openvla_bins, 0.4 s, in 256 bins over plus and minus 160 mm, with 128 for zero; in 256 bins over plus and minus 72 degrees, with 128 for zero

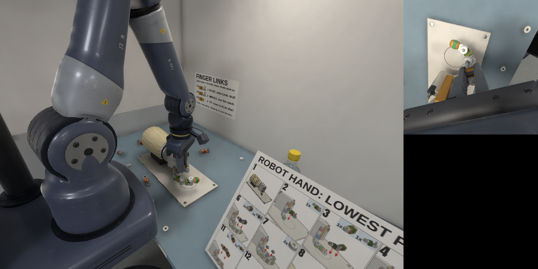R -66 109 618, -3 89 46, -34 43 -84, 15. Base. Camera 500, 3 -89 -46

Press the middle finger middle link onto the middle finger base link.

128 135 131 128 128 128 0 128 128 128
